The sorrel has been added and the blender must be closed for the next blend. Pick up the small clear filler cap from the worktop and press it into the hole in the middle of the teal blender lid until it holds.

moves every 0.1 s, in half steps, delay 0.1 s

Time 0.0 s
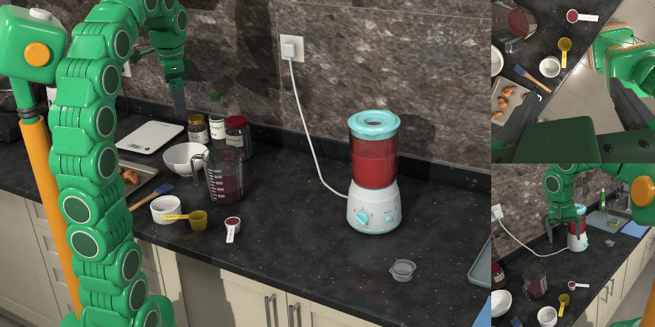C530 R442670628500600500521500402094e419604565

hold
R512504495500498500500
R532514485501494498500
R552522475501492498500
R570528466501490496500
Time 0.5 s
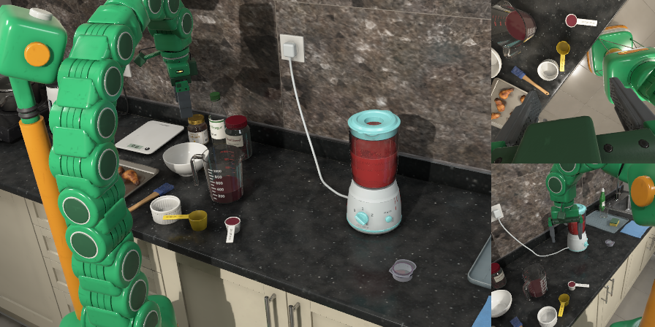C530 R449673625501600501525501403094e423605562

R582534459501488496500
R588538457501486496500
R592538456502484494500
R593538454502484494500
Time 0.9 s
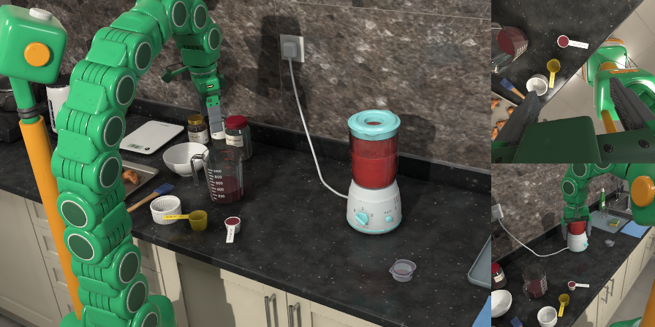C530 R468681616503600502535501406094e434607556

R593540454502486494500e560520465
R590540456500486494500e559522467
R590540456500486494500
R591540458502486494500
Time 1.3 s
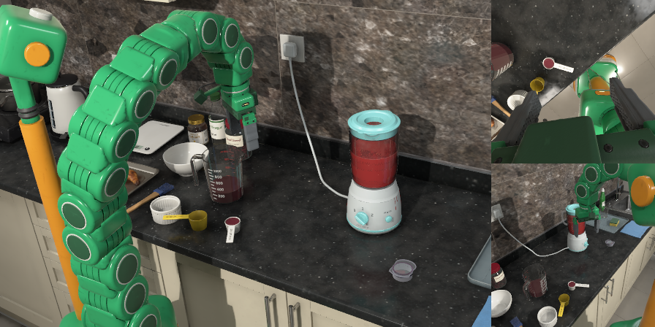C530 R488690606506600503545500411094e447612548

R592542456502486494500
R590542456502486494500
R589544457504486495500
R589544457502486494500
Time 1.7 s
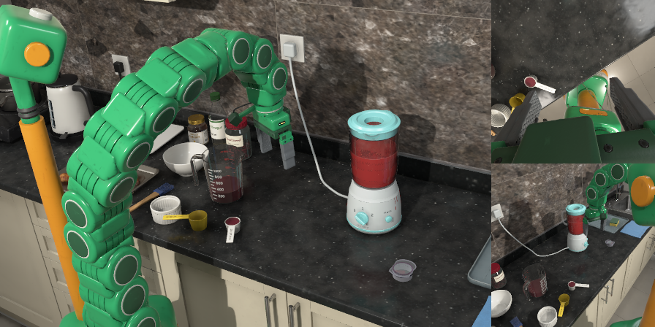C530 R508700597508599506554501416094e460619542

R588546457501486496500
R588550457501486496500
R587550459502486494500
R589550459504486495500
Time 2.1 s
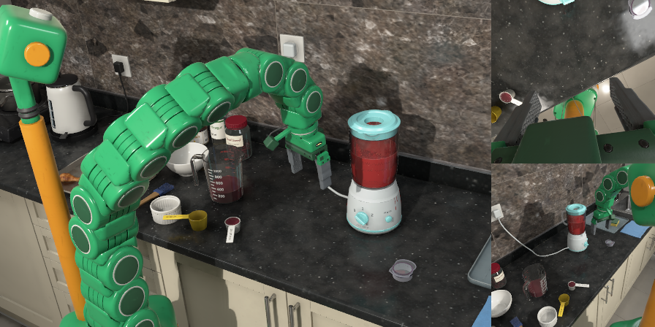C530 R527710588510599509563501422094e474627536

R586550461504486495500e560548471
R587556459502486494478
R584558460502486494500
R582560461504486495500
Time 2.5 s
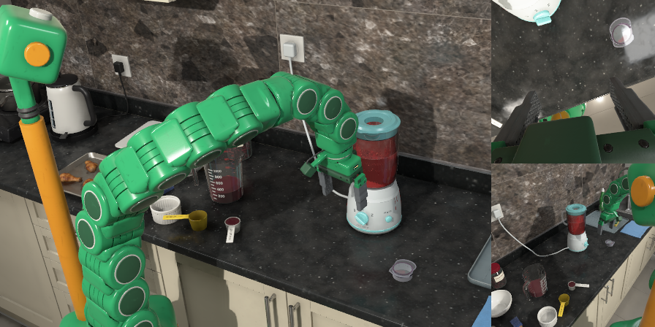C530 R546722579511599512571501430094e487638531

R579562463504486495500
R579566465502486494500
R574572467502486494500
R567578469502486494500
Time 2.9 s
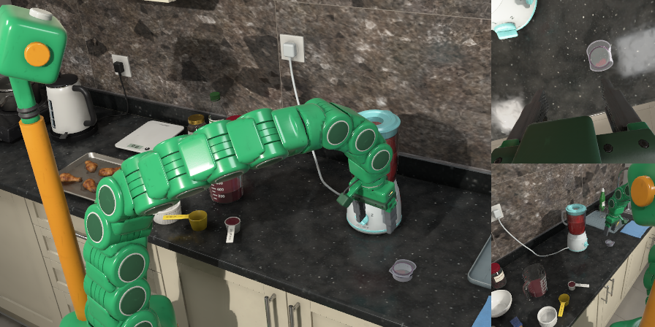C530 R562737571511598516579501438072e499650529

R555578474501492496500
R545572479
R528560486
R513544494
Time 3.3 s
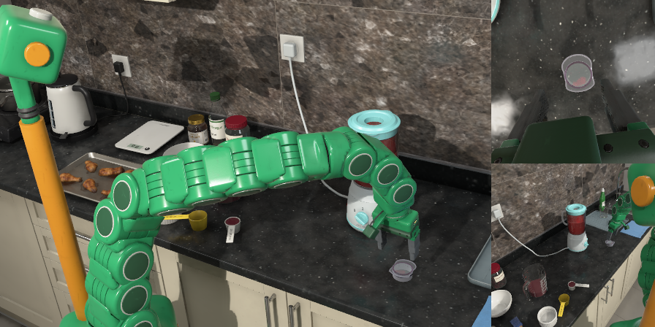C530 R572753567511598517581501441072e507661529

R505524497
hold
hold
hold
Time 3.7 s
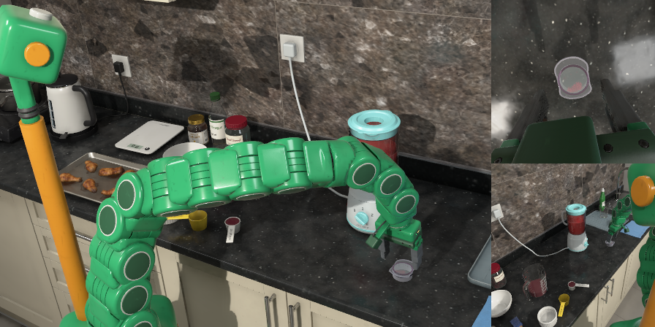C530 R573756566512598517581500441072e508663529

hold
R504512506
R509526511
R509532511
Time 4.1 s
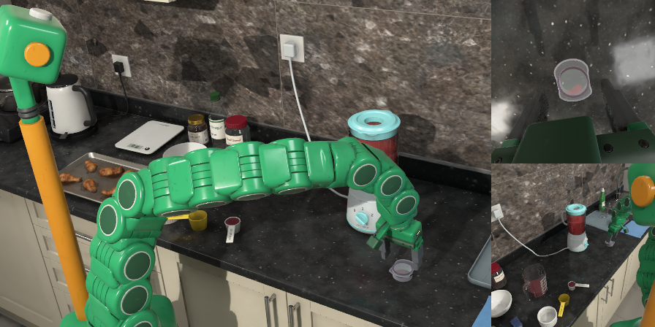C530 R574758568512598517581500441072e509664531

R505530510
R502524507
R501518504
hold
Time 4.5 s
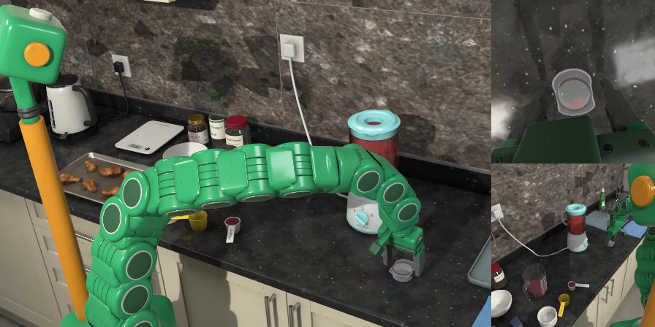C530 R575764569512598517581500441072e511668533

hold
R500498500500500500460
R500500500500500500460
R500500500500500500460
